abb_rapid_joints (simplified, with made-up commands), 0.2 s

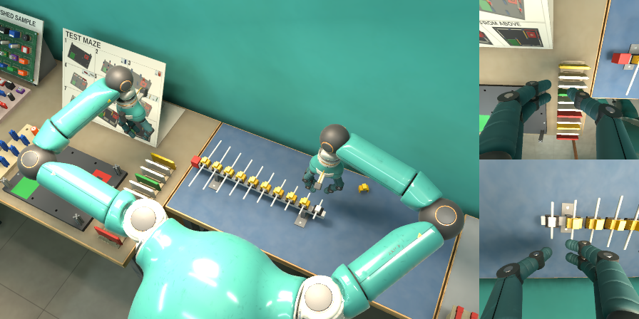R joints 126 65 -71 114 109 -92 -16, 445 -104 128, -1 5 -100, -8 100 5, 20, tips 0 -19 145, 12 18 146, -12 18 146. L joints 131 121 -81 114 -70 104 -68, 368 457 168, 0 0 -100, -3 -100 0, 24, tips 0 21 146, 12 -20 147, -12 -20 147. Torso joints 337. Base. Camera -244 -263 1262, 49 30 -82, 45 -89 -5
T_ROB_R: MoveAbsJ [126.4,65.3,-70.9,114.1,109.0,-92.4,-16.0], v10, fine, tool0;
T_ROB_R: g_MoveTo 19.8;
T_ROB_R: Set_thumb [0.0,-19.4,145.0];
T_ROB_R: Set_index [11.5,17.5,146.4];
T_ROB_R: Set_middle [-11.5,17.5,146.1];
T_ROB_L: MoveAbsJ [131.5,121.4,-81.4,114.4,-69.7,104.2,-68.1], v10, fine, tool0;
T_ROB_L: g_MoveTo 23.7;
T_ROB_L: Set_thumb [0.0,20.7,145.5];
T_ROB_L: Set_index [11.5,-20.0,146.7];
T_ROB_L: Set_middle [-11.5,-20.1,146.8];
Set_torso [336.9];
Set_base [0.0,0.0,0.0];

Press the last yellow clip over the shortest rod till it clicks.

T_ROB_R: MoveAbsJ [122.3,67.8,-71.0,107.8,105.5,-93.9,-33.3], v300, fine, tool0;
T_ROB_R: g_MoveTo 21.4;
T_ROB_R: Set_thumb [0.0,-19.6,145.0];
T_ROB_R: Set_index [11.5,18.8,146.4];
T_ROB_R: Set_middle [-11.5,17.8,146.2];
T_ROB_L: g_MoveTo 23.6;
T_ROB_L: Set_thumb [0.0,21.3,145.4];
T_ROB_L: Set_index [11.5,-19.5,146.6];
Set_base [-0.1,0.1,0.0];
